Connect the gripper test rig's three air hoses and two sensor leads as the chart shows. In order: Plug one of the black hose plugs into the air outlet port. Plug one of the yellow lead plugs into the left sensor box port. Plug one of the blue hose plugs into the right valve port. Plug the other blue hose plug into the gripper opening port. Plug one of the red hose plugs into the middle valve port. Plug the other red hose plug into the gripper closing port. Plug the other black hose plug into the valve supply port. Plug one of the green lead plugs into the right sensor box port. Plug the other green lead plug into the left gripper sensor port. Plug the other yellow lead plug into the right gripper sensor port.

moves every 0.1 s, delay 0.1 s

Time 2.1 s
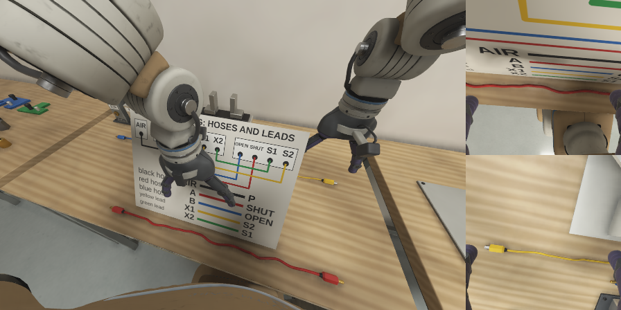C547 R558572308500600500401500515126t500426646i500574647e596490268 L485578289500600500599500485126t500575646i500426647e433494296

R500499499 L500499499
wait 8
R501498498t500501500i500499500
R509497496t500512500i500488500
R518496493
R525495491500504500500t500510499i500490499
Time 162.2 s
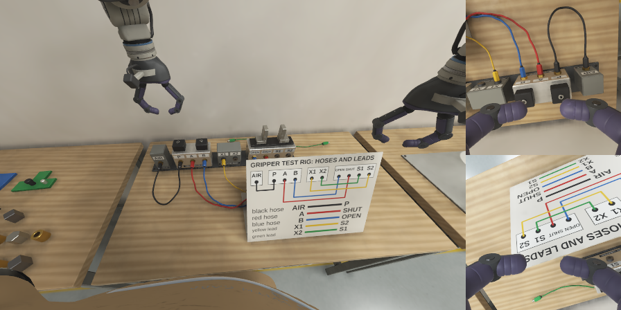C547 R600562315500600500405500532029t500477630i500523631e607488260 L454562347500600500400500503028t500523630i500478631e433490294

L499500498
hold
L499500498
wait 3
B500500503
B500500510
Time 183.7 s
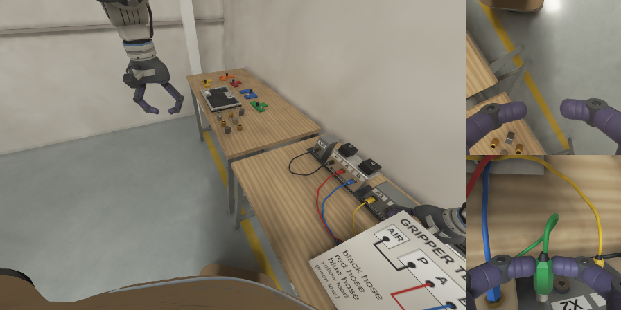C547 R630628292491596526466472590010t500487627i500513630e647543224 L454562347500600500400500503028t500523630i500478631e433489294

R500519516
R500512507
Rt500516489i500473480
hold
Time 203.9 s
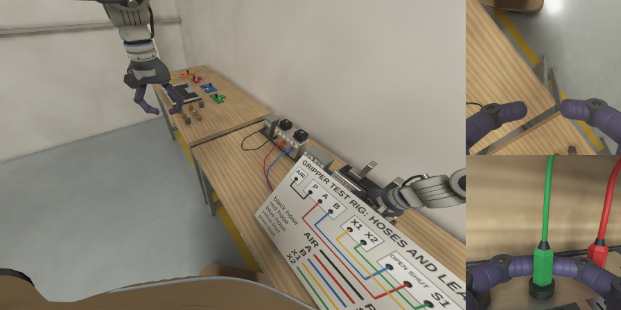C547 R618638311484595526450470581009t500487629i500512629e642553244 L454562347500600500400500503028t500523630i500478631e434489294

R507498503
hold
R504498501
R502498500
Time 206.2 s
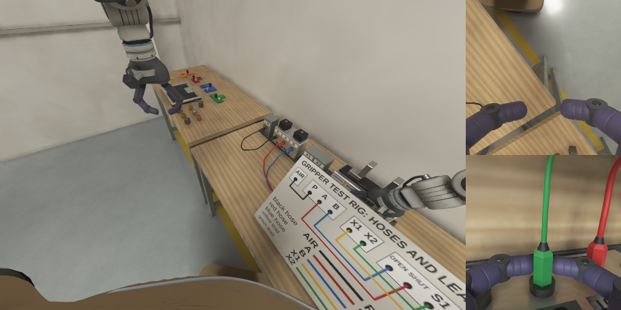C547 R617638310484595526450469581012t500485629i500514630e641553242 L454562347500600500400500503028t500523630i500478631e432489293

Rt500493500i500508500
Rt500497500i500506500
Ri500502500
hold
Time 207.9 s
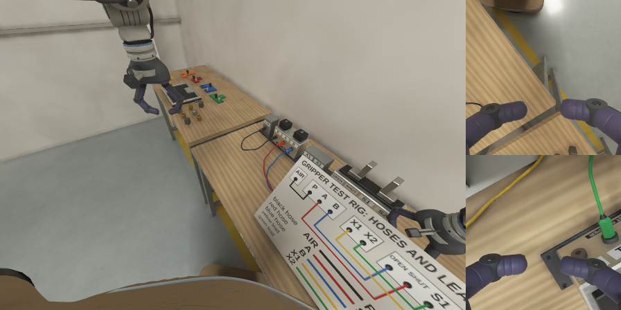C547 R622620280500598519502481598028t500478629i500522630e647542222 L454562347500600500400500503028t500523630i500478631e433489294

R507506461493529502500
R507508462494528502500
R507510464494529502500
R507513465494529503500
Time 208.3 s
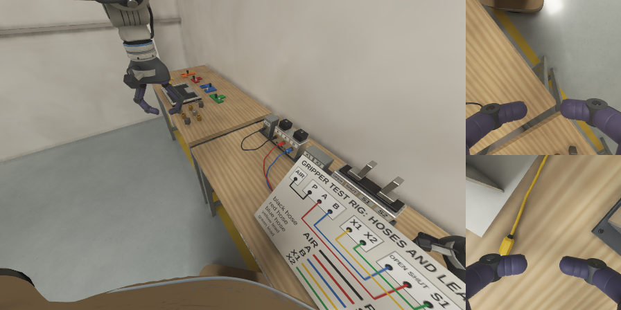C547 R625623264504600509543490590028t500478629i500522630e647539214 L454562347500600500400500503028t500523630i500478631e433489294

R506519469495526504500
R505526476497520503500
R503529484498513502500
R501528493499506501500
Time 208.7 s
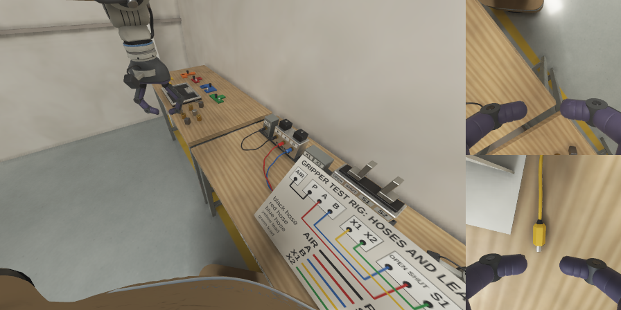C547 R628632251501600501574499568028t500478629i500522630e647537208 L454562347500600500400500503028t500523630i500478631e433489294

R499519498
R499508499
hold
hold
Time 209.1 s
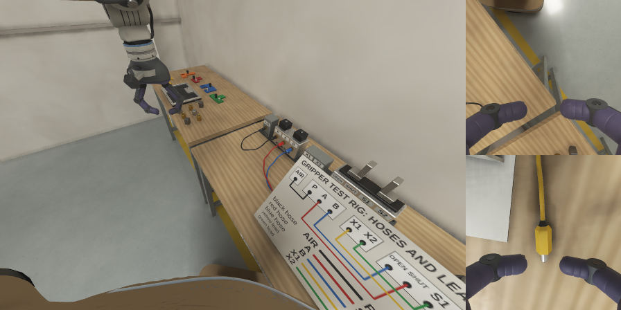C547 R629641250500600500577500564028t500478629i500522630e647539210 L454562347500600500400500503028t500523630i500478631e433489294

hold
R499498499
hold
R499498500
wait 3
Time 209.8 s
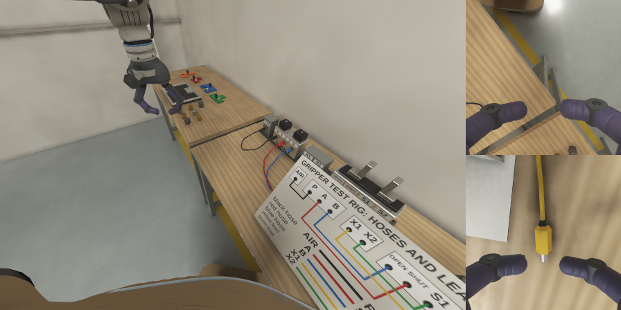C547 R629641250500600500577500564028t500478629i500522630e647539210 L454562347500600500400500503028t500523630i500478631e433489294

R497505503500497500500
R497512506500494500500
R498516505500494500500
R498515502500496500500
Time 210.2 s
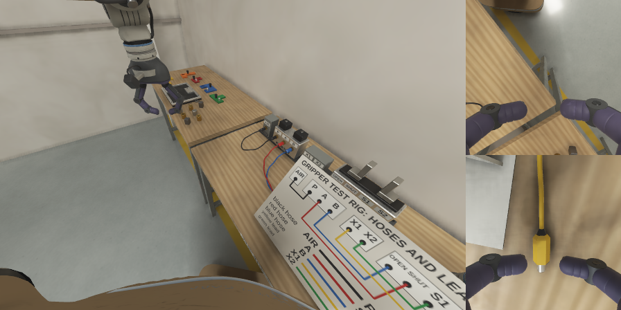C547 R628645252500600500574500568028t500478629i500522630e647541212 L454562347500600500400500503028t500523630i500478631e433489294

R498511500
R499506499
R499503499
R499502499
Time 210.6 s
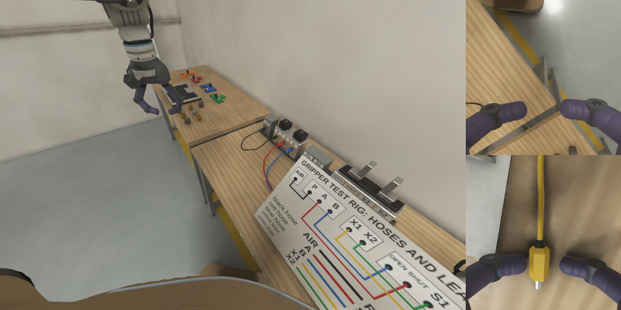C547 R628650252500600500572501570028t500478629i500522630e647544215 L454562347500600500400500503028t500523630i500478631e433489294

R499501499
hold
Rt500499501i500501501
Rt500505501i500496501
hold
Ri500496501
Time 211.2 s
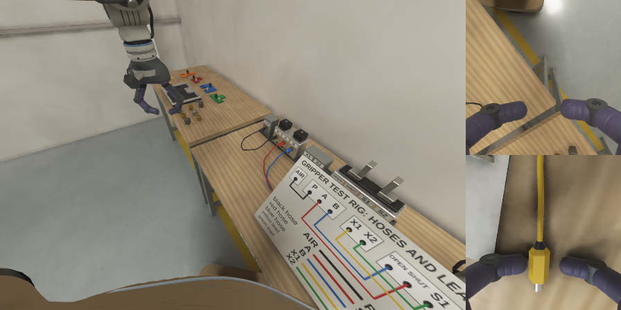C547 R628650252500600500572501570027t500478630i500521630e647544215 L454562347500600500400500503028t500523630i500478631e433489294

Rt500503500i500495500
hold
Rt500502500i500495500
Rt500498500i500500501
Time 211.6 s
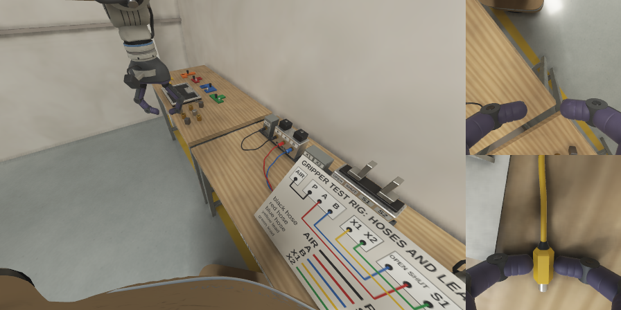C547 R628650252500600500572501570016t500483630i500516630e647544215 L454562347500600500400500503028t500523630i500478631e433489294

Rt500506496i500489494
Rt500513491i500479486
Rt500518488i500473480
Ri500476483
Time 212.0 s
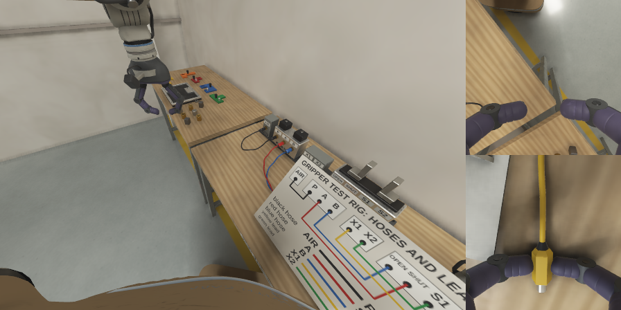C547 R628651252500600500572501570012t500484628i500513628e647545215 L454562347500600500400500503028t500523630i500478631e433489294

Rt500519488i500476486
hold
hold
Rt500519487
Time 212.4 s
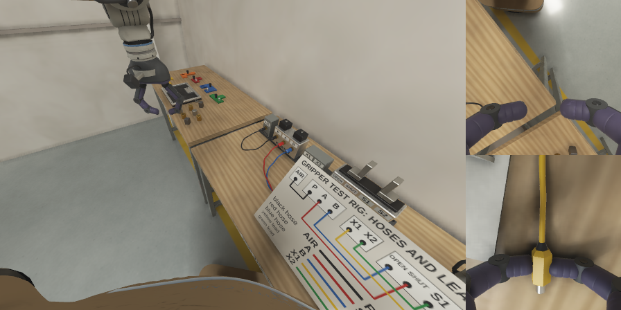C547 R628650252500600500572501570010t500485629i500511627e647544215 L454562347500600500400500503028t500523630i500478631e433489294

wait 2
R499488500
R499477500501498499500
R497471503502489498500
R495470507504479497500
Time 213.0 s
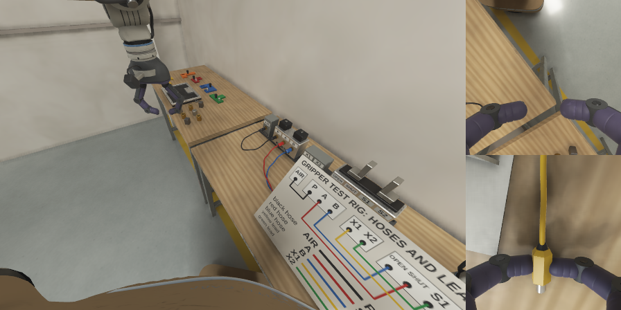C547 R628646252500600500571500570010t500485629i500511628e647542213 L454562347500600500400500503028t500523630i500478631e433489294

R493475514505474496500 L498499499
R491479521505472496500
R490484525505472497500
R490487526506473498500
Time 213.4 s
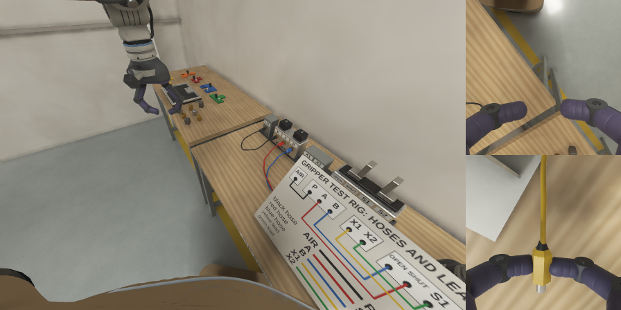C547 R626636258504600508542491590010t500485629i500511628e647540213 L454562347500600500400500503028t500523630i500478631e433489294

R490490527506473499500
R490492529507472500500
R491495528507473500500
R492497529507473500500
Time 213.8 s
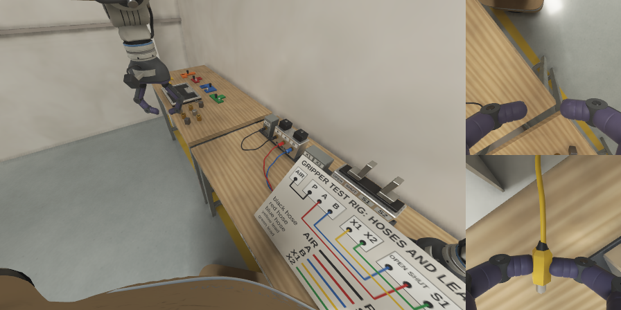C547 R622632270500598517503483598010t500485629i500511628e647541216 L454562347500600500400500503028t500523630i500478631e433489294

R494500529507473501500t500519485i500476485
R495502530507473502500e500504514
R496505530505478502500
R497507531504483502500
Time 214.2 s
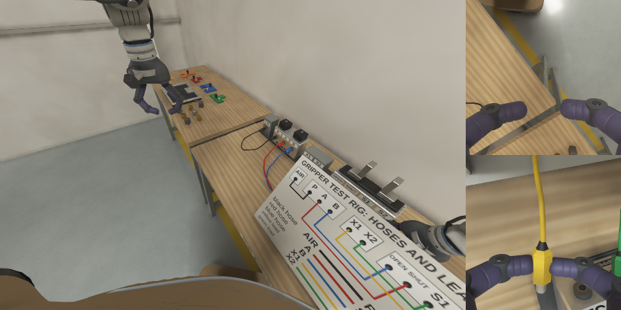C547 R619632284490596525465473590010t500485629i500512628e647544220 L454562347500600500400500503028t500523630i500478631e433489294

R499511526502490501500
R502511520
R501506510
R500501502
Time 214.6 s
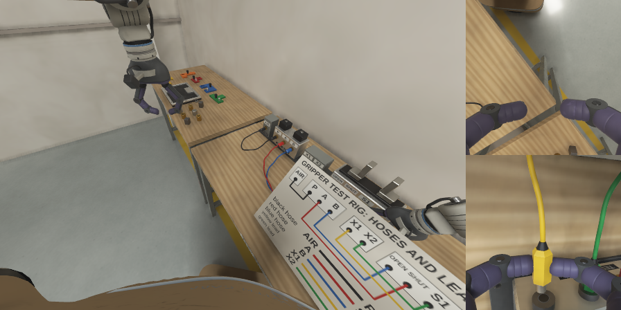C547 R619637295484595526451469582010t500485629i500512628e646548229 L454562347500600500400500503028t500523630i500478631e433489293

hold
hold
R501498500
R503498501
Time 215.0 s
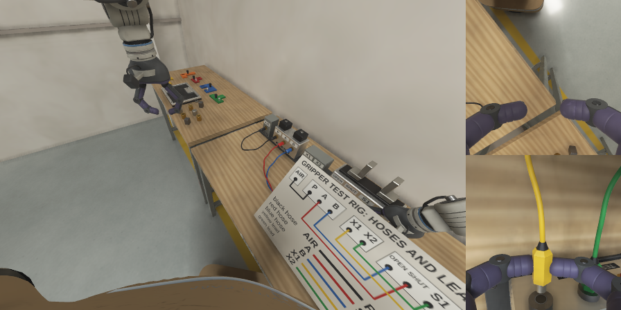C547 R619638296484595526451469582010t500485629i500512628e645548230 L454562347500600500400500503028t500523630i500478631e432489294

R503498502
R503498501t500519485i500476486
R502498501
R503498501
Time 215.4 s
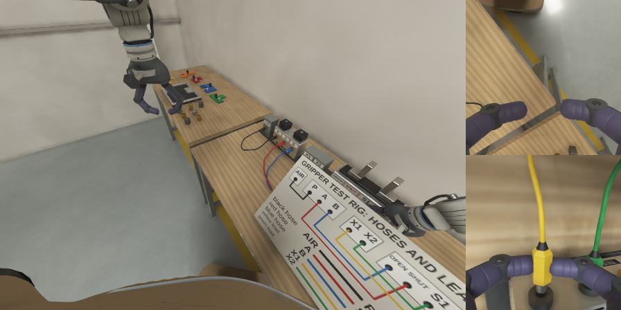C547 R621637297484595526451469582010t500485629i500512628e645548230 L454562347500600500400500503028t500523630i500478631e433489293

R502499501
R502499501
R504498502
R505498503
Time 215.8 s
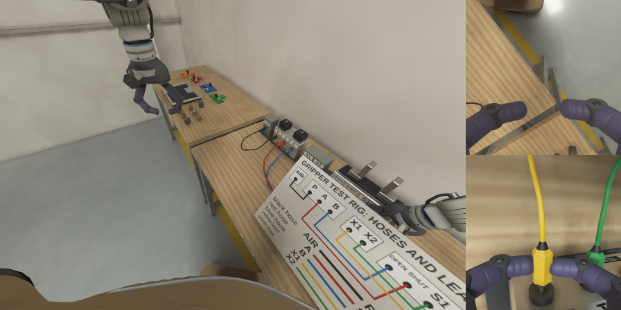C547 R622638298484595526451469582009t500486629i500512628e645549231 L454562347500600500400500503028t500523630i500478631e433489294

R506498503
R506498503
R507498504
R508498505
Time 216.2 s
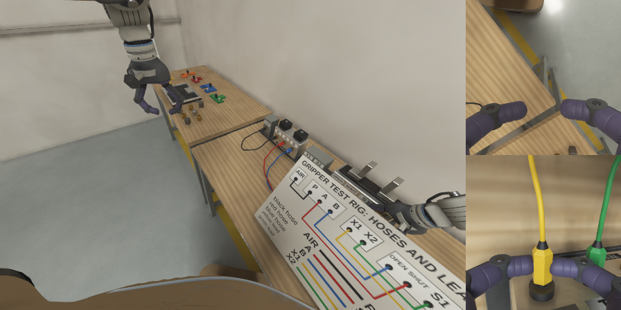C547 R624638299484595526451470582009t500486629i500512628e646549232 L454562347500600500400500503028t500523630i500478631e433489294

R509497505
R507498504
hold
Rt500518488i500474482
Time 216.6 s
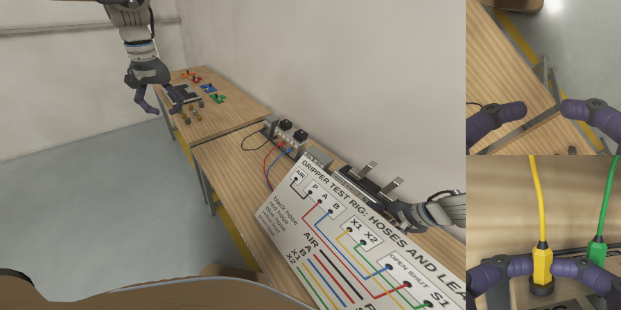C547 R625638299484595525451470582009t500486629i500512628e646549233 L454562348500600500400500503028t500523630i500478631e434489294

R504498502
R501498500
R499498499
R498498498
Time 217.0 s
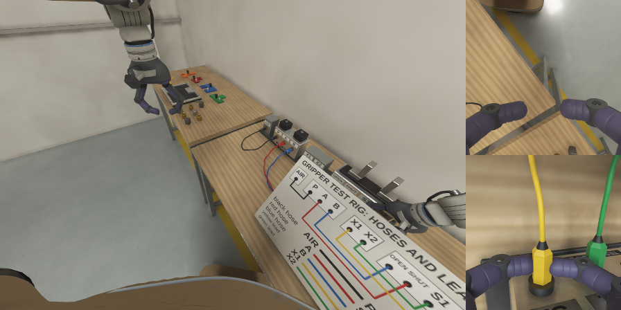C547 R625638299484595526451470582009t500485629i500511628e646549232 L454562348500600500400500503028t500523630i500478631e434489294

R498498498
hold
hold
hold
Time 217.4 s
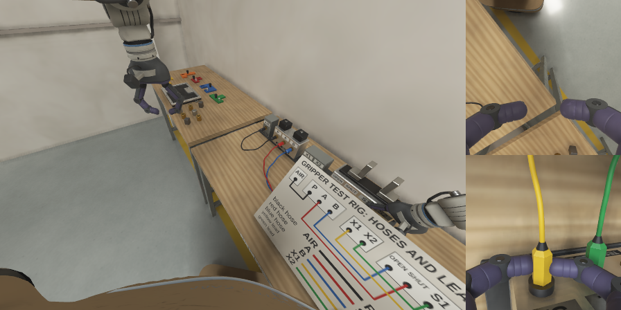C547 R624638299484595526451470582009t500485629i500511628e645549231 L454562347500600500400500503028t500523630i500478631e433489293

hold
Rt500510494i500486492
Rt500499500i500499500
Rt500498500i500501501
Rt500496499i500503500
Rt500494500i500507501
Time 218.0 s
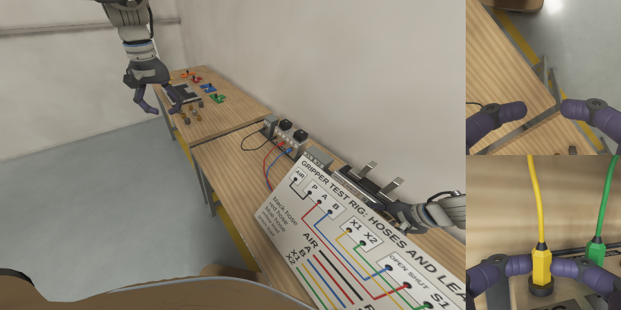C547 R624637299484595526451469582013t500483630i500513629e645549231 L454562347500600500400500503028t500523630i500478631e432489293

Rt500495500i500508501
Rt500498500
Ri500503501
Rt500501500
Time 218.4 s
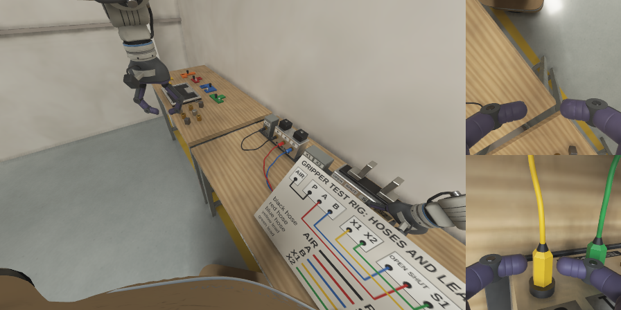C547 R624638299484595526451469582026t500478630i500520630e645549231 L454562347500600500400500503028t500523630i500478631e433489293

hold
R499492499
R499482497
R498470496499500499500
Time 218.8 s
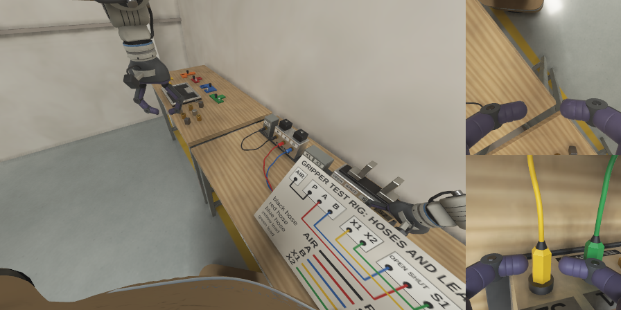C547 R624636298484595526451469582026t500479630i500521630e645548231 L454562347500600500400500503028t500523630i500478631e433489293

R498458495497500498500
R498452495495500497500t500498500i500501500
R497449495493500497500e499483515
R497452496493500496500e498478518
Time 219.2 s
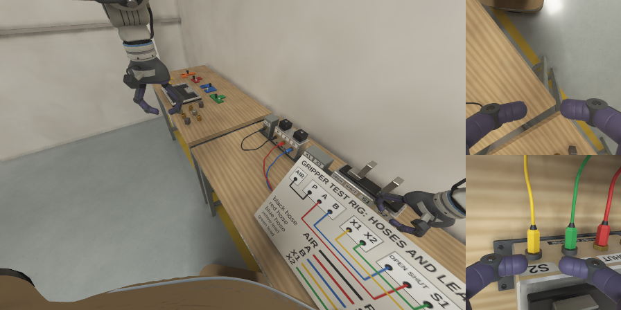C547 R624618297487597522451475583027t500478630i500521630e646543230 L454562347500600500400500503028t500523630i500478631e433489294

R497459496494500496500e496471517 Le503501501
R497464496494499497500e495463514
R495464494494499497500e493459512
R488460490493500496500e489454512
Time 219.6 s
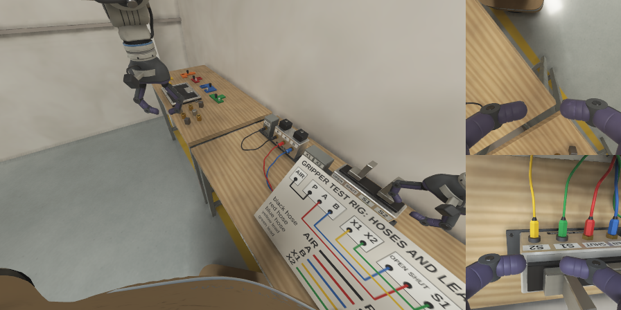C547 R623602295492599514449484585029t500477630i500522630e645531235 L454562347500600500400500503028t500523630i500478631e433489293

R479463485492501496500e486454512
R470475481492501496500e485462512
R466488480493500496500e485470513
R471496483495500497500e487479512
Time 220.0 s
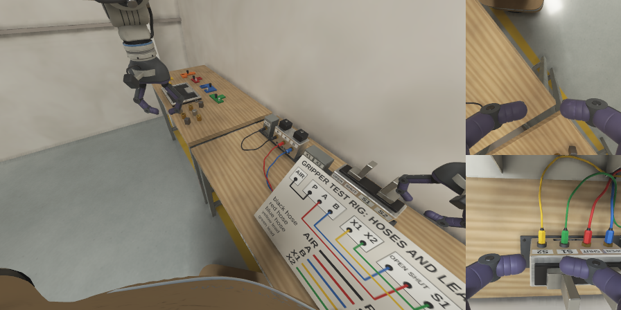C547 R614589288498600505449495586029t500477630i500522630e640514238 L454562347500600500400500503028t500523630i500478631e433489293

R479499487496500499500e491486510
R489499493e495494507
R496499497e498499504
Re499502503
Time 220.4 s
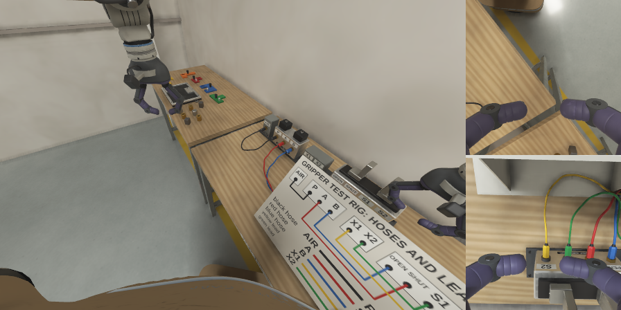C547 R607589284500600500449500586029t500477630i500522630e637507241 L454562347500600500400500503028t500523630i500478631e433489293

hold
hold
hold
hold
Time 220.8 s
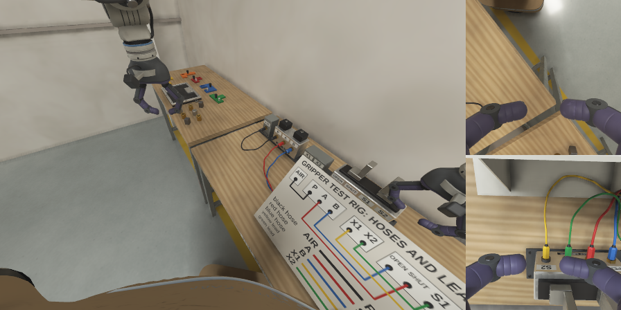C547 R607589284500600500449500586029t500477630i500522630e637508241 L454562347500600500400500503028t500523630i500478631e433489293

hold
hold
hold
hold
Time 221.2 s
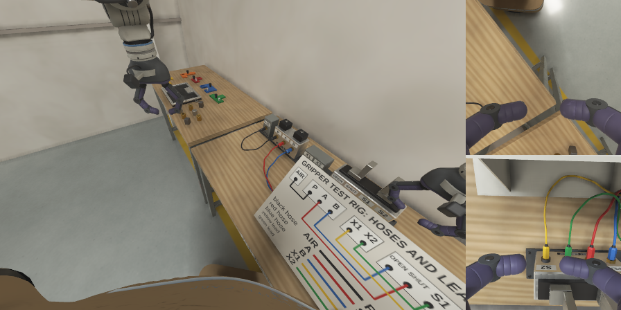C547 R607589284500600500449500586029t500477630i500522630e637508241 L454562347500600500400500503028t500523630i500478631e433489293

hold
hold
hold
hold
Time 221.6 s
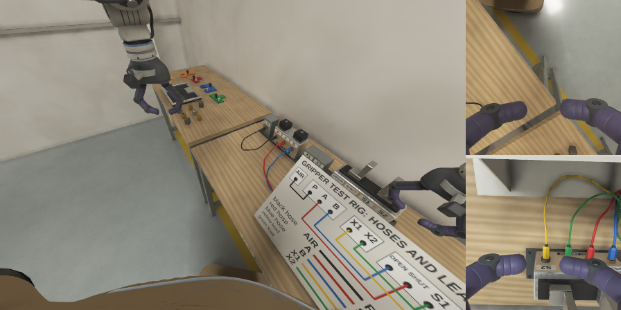C547 R607589284500600500449500586029t500477630i500522630e637508241 L454562347500600500400500503028t500523630i500478631e433489293

done
